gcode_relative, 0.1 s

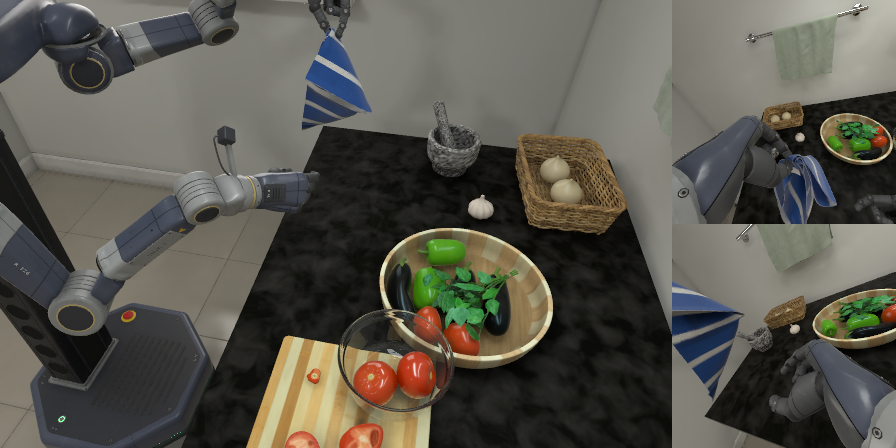R 578 109 157, 0 91 -42, 100 0 0, 21, tips 15 21 124, 15 72 126, 6 43 74, -10 40 66, -22 39 60. L 618 253 388, 24 -37 -90, -94 -30 -13, 0, tips 13 -39 123, 19 -52 125, 7 -45 63, -10 -43 56, -22 -41 51. Camera 806 -631 734, -15 72 -68, 98 21 1

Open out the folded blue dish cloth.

T1 G91 G1 X0.0 Y0.0 Z0.0 A0.0 B0.0 C0.0 S21.7
